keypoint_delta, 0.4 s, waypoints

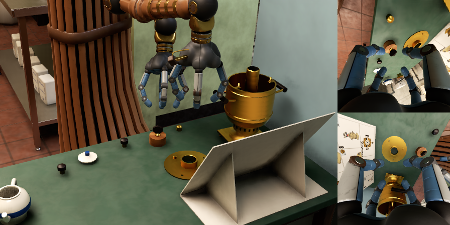R 105 651 1292, 0 100 1, 9 -1 100, 79, tips 0 -49 178, 49 0 179, 0 49 179, -49 0 179. L -2 779 1481, -2 84 -54, 100 4 4, 72, tips 0 46 179, 46 0 179, 0 -46 179, -46 0 179. Base. Camera 908, 1 48 88, 100 -3 0

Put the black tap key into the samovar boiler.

R477516483522499496477500504t500500500i500500500m500501500r500500500 L488507477489498493498505514t500500500i500500500m500500500r500500500
